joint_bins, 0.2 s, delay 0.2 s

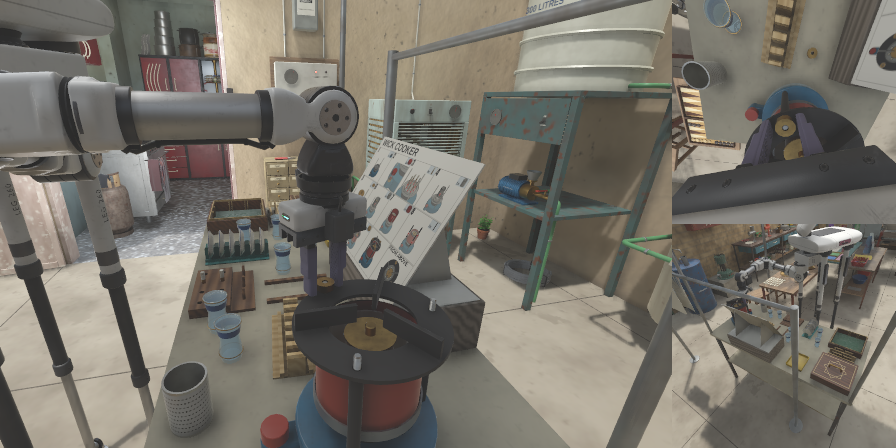R joints 60 102 -90 92 -78 90 76, 767 -127 228, 0 0 -100, 69 72 0, 34. Torso joints 687. Base. Camera 854 -536 471, -16 92 -35, 98 18 2

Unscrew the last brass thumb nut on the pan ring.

128 132 123 127 133 123 218 79 128 128 128 128
